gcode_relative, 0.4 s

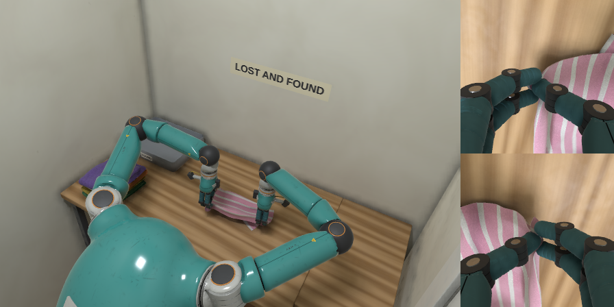R 475 -138 876, 0 0 -100, -96 -28 0, 0, tips 0 -5 142, 12 5 144, -12 6 144. L 422 72 877, 0 1 -100, 98 20 0, 0, tips 0 4 142, 12 -4 144, -12 -5 144. Base. Camera -332 -502 1885, 65 42 -63, 57 -82 4

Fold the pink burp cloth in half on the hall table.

T1 G91 G1 X5.3 Y4.8 Z48.0 A0.1 B-0.1 C-3.3 S0.0
T2 G91 G1 X15.6 Y5.6 Z47.4 A-0.1 B0.0 C-1.4 S0.0
